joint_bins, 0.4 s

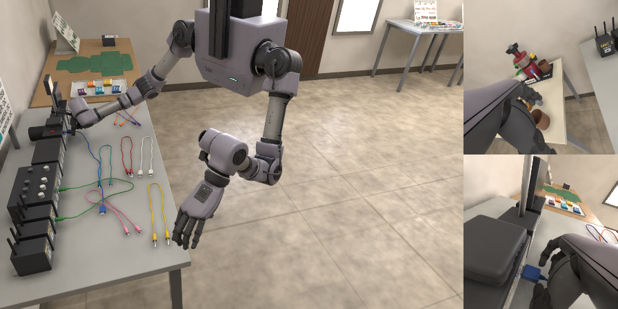R joints 7 36 60 -2 -74 129, 371 -707 30, 28 -16 -95, -62 -79 -5, 16, tips 15 25 108, 23 68 110, 5 43 74, -11 40 66, -27 37 59. L joints 19 13 118 13 -99 6, 522 321 262, 0 0 -100, -100 0 0, 96, tips 15 12 123, 26 -106 124, 5 -106 125, -16 -106 122, -40 -102 103. Torso joints 587. Base. Camera 918 743 897, -64 -51 -57, -66 75 6

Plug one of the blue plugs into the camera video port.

121 130 136 131 125 131 44 128 128 128 128 128 128 128 128 128 128 128 128 128 128 128 128 128 128 128 128 128 255 128 128 128 128 128 128 128 128 128 128 128 128 128 128 128 128 128 128 128
